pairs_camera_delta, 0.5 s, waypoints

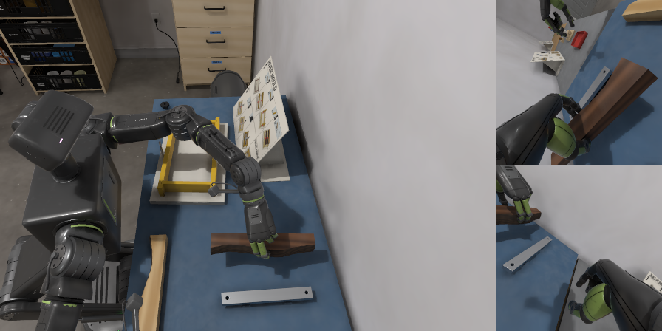R -97 416 667, 17 62 77, 98 -16 -9, 16, tips 15 25 124, 15 69 125, 7 43 74, -10 40 66, -21 39 60. L 44 217 902, 32 60 73, -2 -77 64, 48, tips 15 -20 124, 24 -83 125, 6 -83 125, -10 -43 56, -22 -41 51. Base. Camera 946, 4 -64 -77

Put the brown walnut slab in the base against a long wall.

R: position x=+0 y=+0 z=+0 grip=+1 thumb thumb_x=+0 thumb_y=+0 thumb_z=+0 index index_x=+0 index_y=+0 index_z=+0 middle middle_x=+0 middle_y=+0 middle_z=+0 ring ring_x=+0 ring_y=+0 ring_z=-1 little little_x=+0 little_y=+0 little_z=+0 | L: position x=-36 y=-63 z=+9 rotation rx=+1.2 ry=-20.9 rz=-25.6 grip=-14 thumb thumb_x=+1 thumb_y=-22 thumb_z=-5 index index_x=-1 index_y=+12 index_z=-1 middle middle_x=-1 middle_y=+11 middle_z=-2 ring ring_x=+0 ring_y=+0 ring_z=+0 little little_x=+1 little_y=+1 little_z=+1 | base forward=+0 left=+0 turn_left=+0.0
